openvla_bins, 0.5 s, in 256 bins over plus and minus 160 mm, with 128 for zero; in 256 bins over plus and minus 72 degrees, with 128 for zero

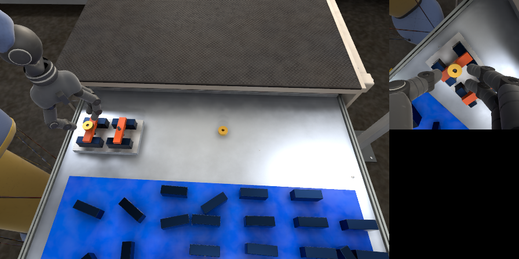R -336 -32 672, 3 50 87, 73 -60 32, 42, tips 0 -33 177, 15 32 178, -15 31 178. Base. Camera 670, -3 -50 -86

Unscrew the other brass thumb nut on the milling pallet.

130 141 150 129 134 138 33 128 138 129 128 117 128 128 118 128 128 128 128
